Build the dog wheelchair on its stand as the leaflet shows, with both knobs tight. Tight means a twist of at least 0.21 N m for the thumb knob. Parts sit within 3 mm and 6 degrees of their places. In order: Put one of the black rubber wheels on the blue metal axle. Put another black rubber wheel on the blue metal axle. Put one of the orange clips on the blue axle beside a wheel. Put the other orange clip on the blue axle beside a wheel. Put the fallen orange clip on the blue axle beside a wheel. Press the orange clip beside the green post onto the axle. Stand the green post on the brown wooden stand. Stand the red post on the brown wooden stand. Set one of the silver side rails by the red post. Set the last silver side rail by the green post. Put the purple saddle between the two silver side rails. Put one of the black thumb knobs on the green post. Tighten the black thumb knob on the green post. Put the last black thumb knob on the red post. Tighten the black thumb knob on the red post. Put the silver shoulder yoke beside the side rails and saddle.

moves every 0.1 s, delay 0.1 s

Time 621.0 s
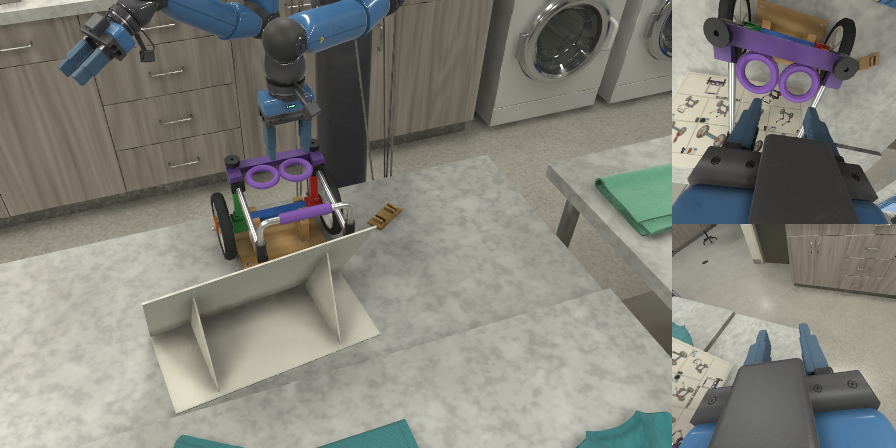C542 R376664531439543433426500567040e459677623 L483692507498600498591503540057e528641575

L538502479494488503500
L541503480494487503500
L543503481494487503500
L544503482494487503500
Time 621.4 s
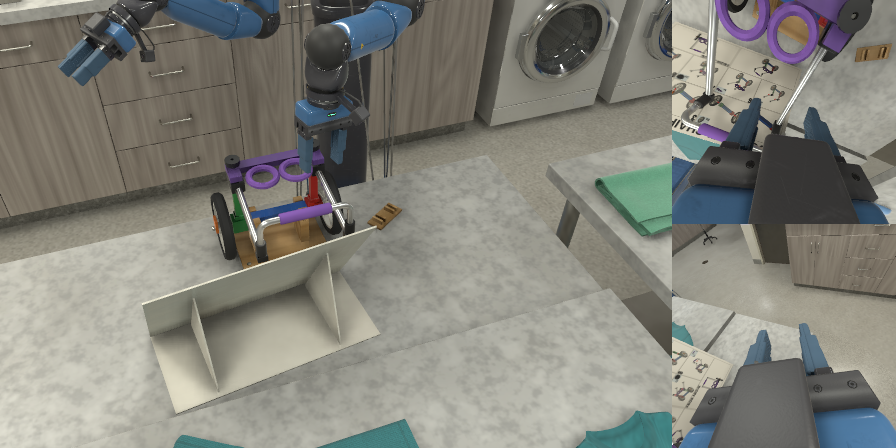C542 R376664531439543433426500567040e459677623 L500693498494599489582511556059e538648575

L544502483495487503500
L545500485494487503500
L546499486494487502500
L546499489494486502500
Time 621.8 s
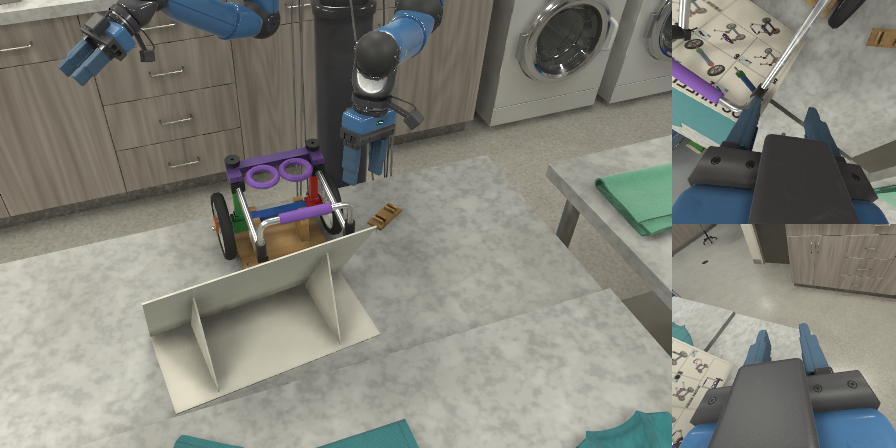C542 R376664531439543433426500567040e459677623 L520693490492597479568521570059e549653577

L546498491494487503500
L546497494494487503500
L545497497494487502500
L545497500493487502500
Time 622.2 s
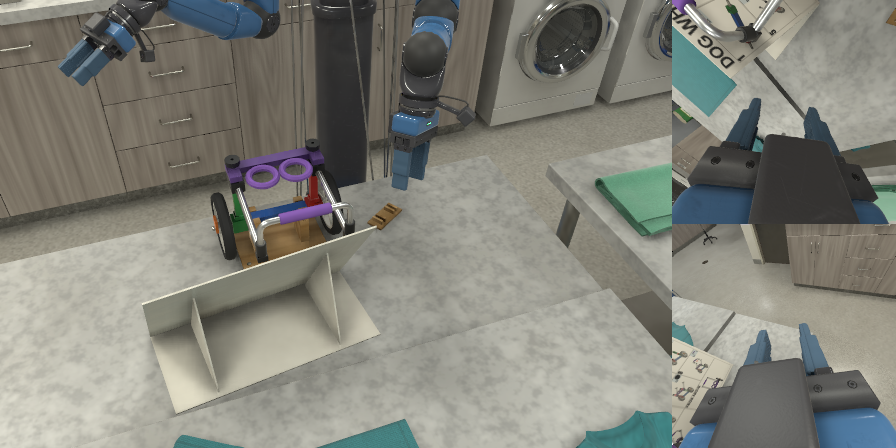C542 R376664531439543433426500567040e459677623 L540693486493595468551531580059e558658580

L547496501493487502500
L547496502494487502500
L546496504494486502500
L545495507493487501500
